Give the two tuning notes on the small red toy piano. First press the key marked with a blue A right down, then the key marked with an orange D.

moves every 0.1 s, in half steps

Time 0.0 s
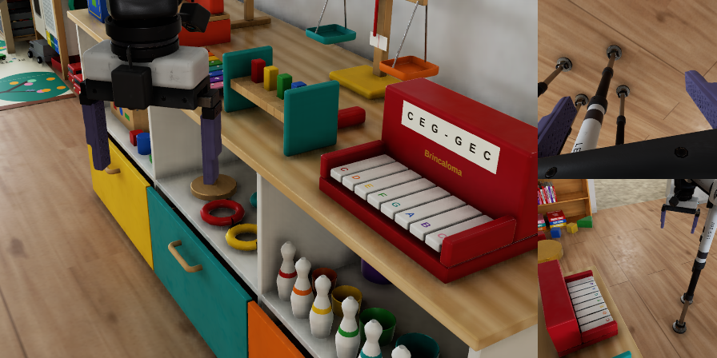C528 R468582411500600500596500473110e436530495

R500500500500500500460
R515502509502504498460
R536508523504512498460
R561512538504518496500
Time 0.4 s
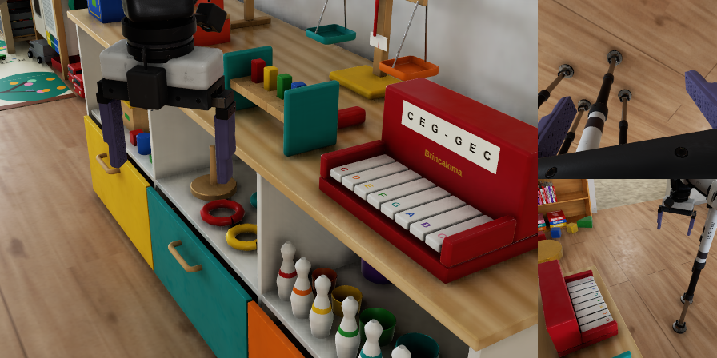C528 R473583414501600502594500467103e437531496

R582514549505520494500
R593512556507522495460
R595510559507522495460
R593510558507522495460
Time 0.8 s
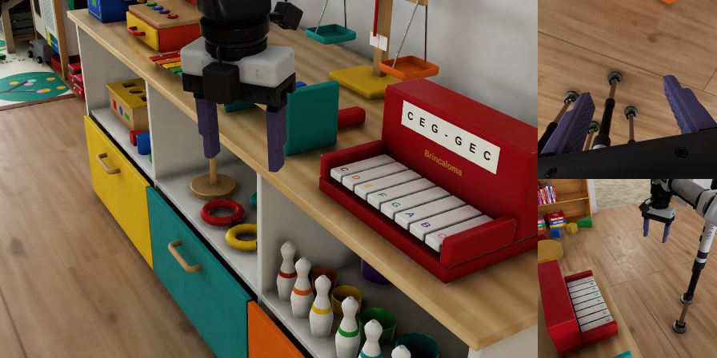C528 R493586426505600505588498453065e438536497

R589512562507524495460
R591516560507524493460
R595520559507522493460
R595524557509522493470
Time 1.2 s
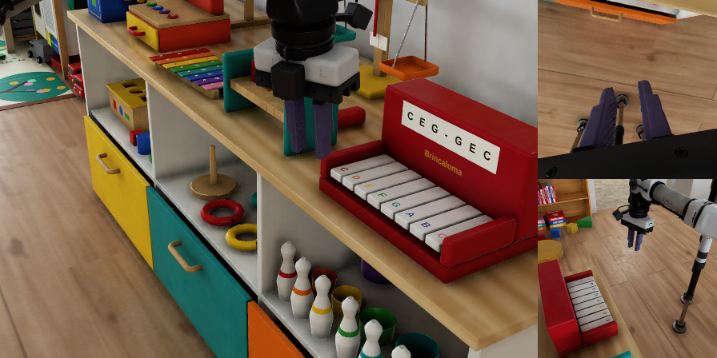C528 R513590439509599508579498438016e440539496

R593524556509522493500
R592526554507524495500
R594530554507524495500
R594536552507522493500
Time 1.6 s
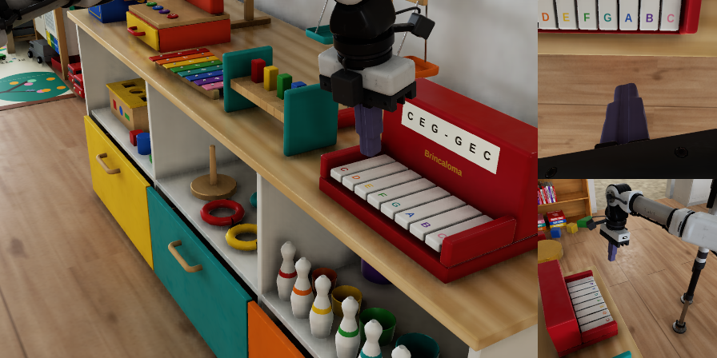C528 R532596451514598511567499426000e446543493

R592542552507522493500
R582554549507524493500
R572570547507524493500
R551572535505520494500
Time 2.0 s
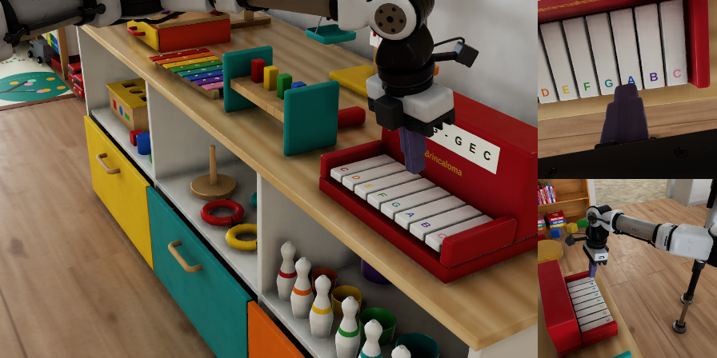C528 R549609462520597512553500415000e453550489

R527564516504514496500
R510542503502508496500
R504518498
hold
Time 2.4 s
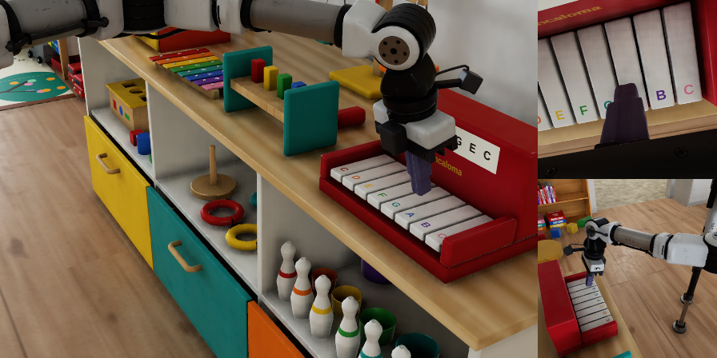C528 R551616463522597512549500413000e454555488

hold
R500502500
R500512500
R502524500
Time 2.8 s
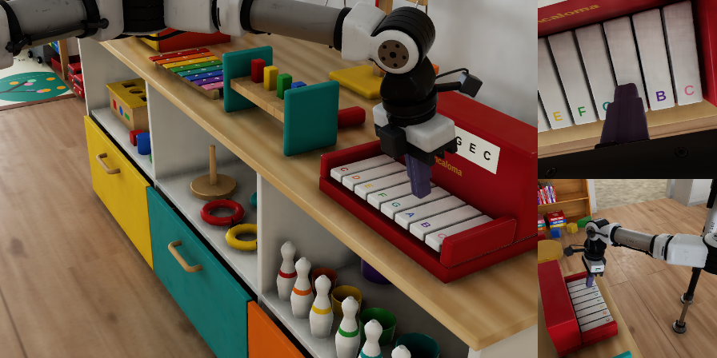C528 R551618463522597512549500413000e454555488

R502528500
R502526500
R500524500
R502524500
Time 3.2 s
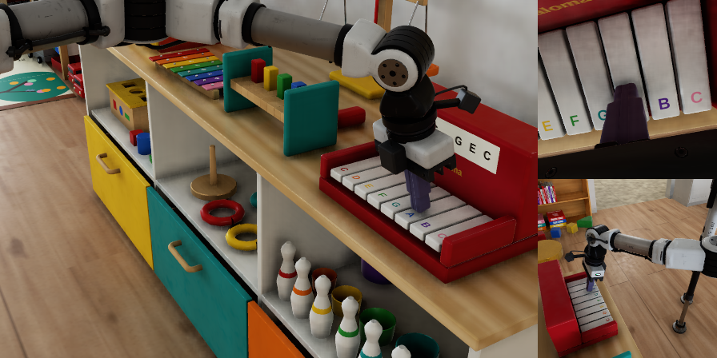C528 R551624463522597512549500413000e454558488

R502522500
R500518498e502516498
R498512500
R498510500
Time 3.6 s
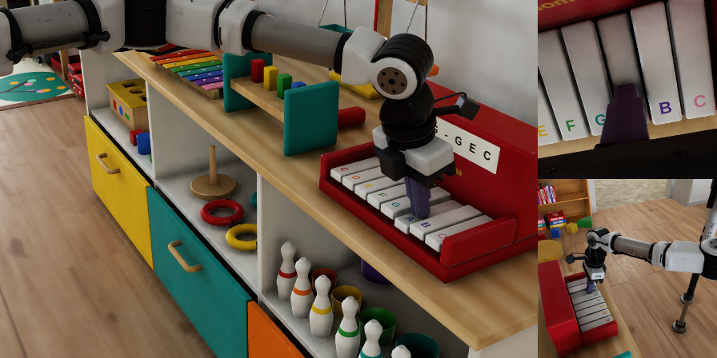C528 R552625463523597513549500413000e454560488

R500494502
R498476504
R492458517
R481454536
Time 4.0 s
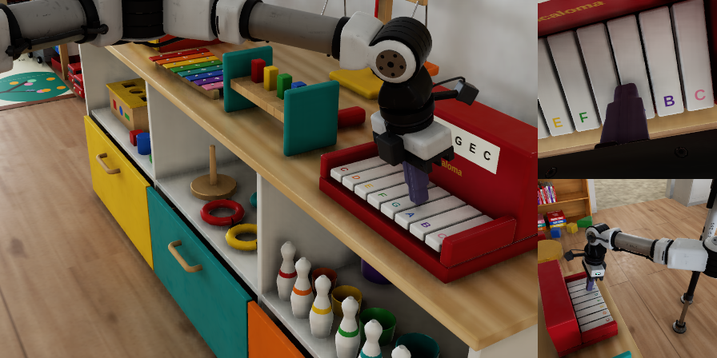C528 R550619465523597513549500413000e453557489

R467468559
R457484578
R452498588
R454510586
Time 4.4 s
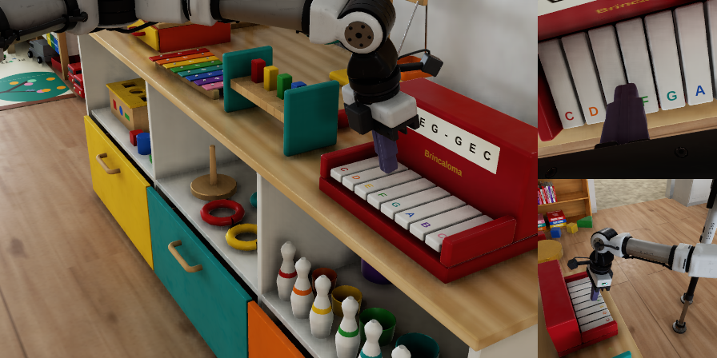C528 R541617482523597512549500413000e442555497

R462524567
R472532546
R486534523
R497532508
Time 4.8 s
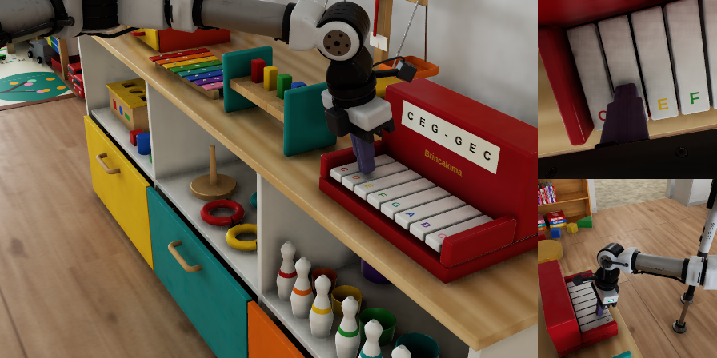C528 R536623491522597512549500413000e435558501

R502526500
R500520500
R500512500
hold
R500512500
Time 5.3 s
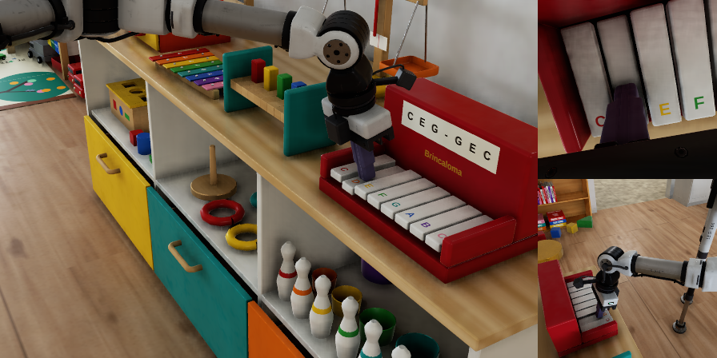C528 R536625491523597513549500413000e435559501

hold
R500508500
R498488498
R496460498500500500540
R492432497500500500540e490474505
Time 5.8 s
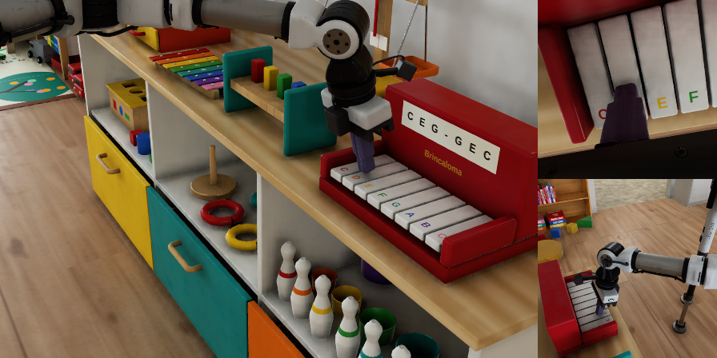C528 R536620490523597513549500413000e434557501

R488420495500500500540
R483422492500500500540
R477426488500500500540
R473426484500500500540
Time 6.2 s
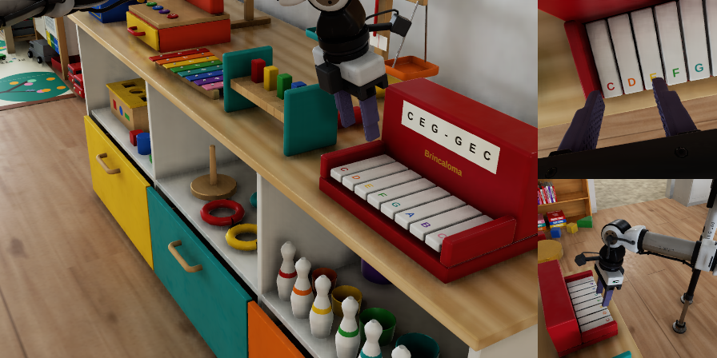C528 R531603488523597513549500413057e431550502

R472430481500500500540
R473442486500500500540
R477456488500500502532
R487476493
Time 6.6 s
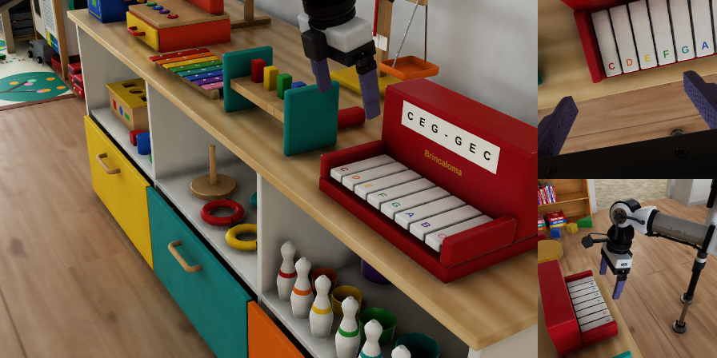C528 R526591485523597513549500413110e427542503

hold
R500502500500500500500
R500502500
hold
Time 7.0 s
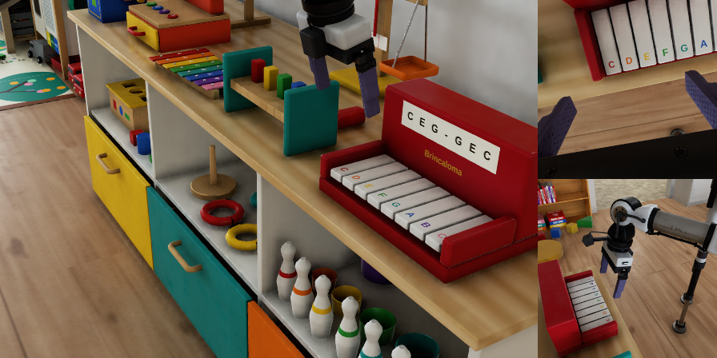C528 R526591485523597513549500413110e426542503

hold
hold
hold
hold
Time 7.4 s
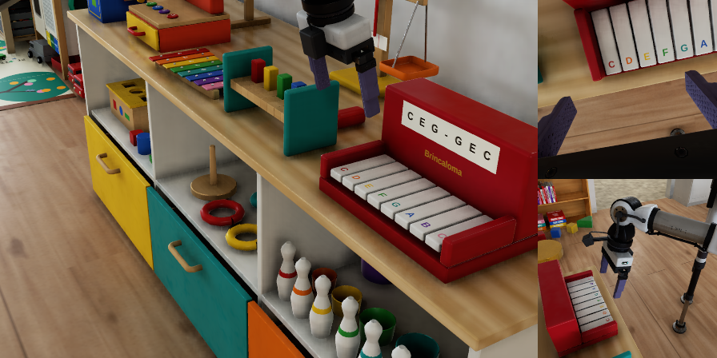C528 R526591485523597513549500413110e426542503

hold
hold
hold
hold
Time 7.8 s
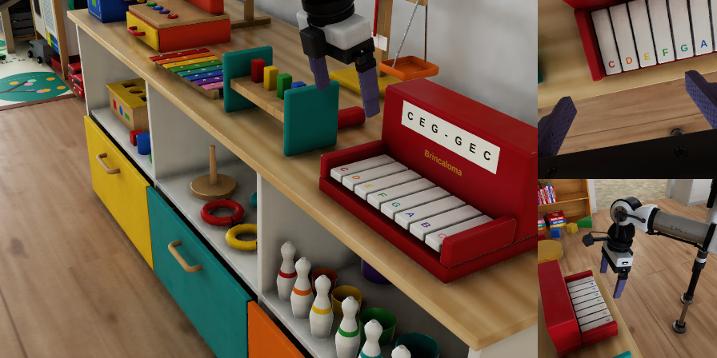C528 R526591485523597513549500413110e426542503

done
